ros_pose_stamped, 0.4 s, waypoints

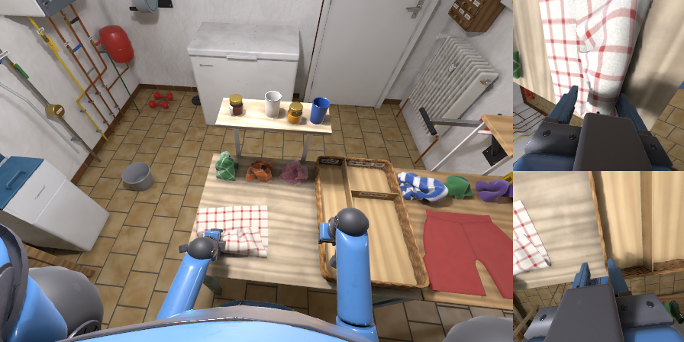R 376 -205 172, 14 0 -99, -1 -100 0, 34. L 370 186 53, 41 0 -91, -91 0 -41, 74. Base. Head 6 54. Camera 103 7 918, 58 6 -81, 10 -99 0
right_pose: {position: {x: 0.3762, y: -0.2049, z: 0.1719}, orientation: {x: -0.998, y: 0.003, z: -0.069, w: 0.000}}
right_gripper: {position: 0.0345}
left_pose: {position: {x: 0.3696, y: 0.1860, z: 0.0529}, orientation: {x: -0.690, y: 0.693, z: -0.149, w: 0.148}}
left_gripper: {position: 0.0735}
base: {forward: 0.0000, left: 0.0000, turn_left: 0.000}
head: {pan: 0.100, tilt: 0.946}

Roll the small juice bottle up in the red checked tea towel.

left_pose: {position: {x: 0.3762, y: 0.1866, z: 0.0360}, orientation: {x: -0.682, y: 0.685, z: -0.182, w: 0.180}}
base: {forward: 0.0000, left: -0.0001, turn_left: 0.000}
